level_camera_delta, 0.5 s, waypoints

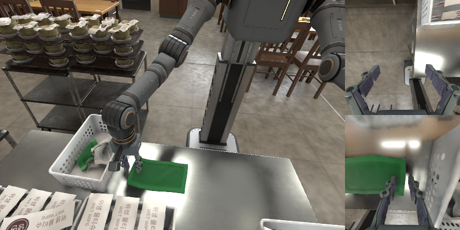R -105 548 353, 7 100 -1, -98 7 17, 30. L 531 402 241, 0 100 0, -100 0 10, 106. Camera 570, 4 66 75, 100 -6 0

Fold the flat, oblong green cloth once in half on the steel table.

R507504498500500500471 L500500500
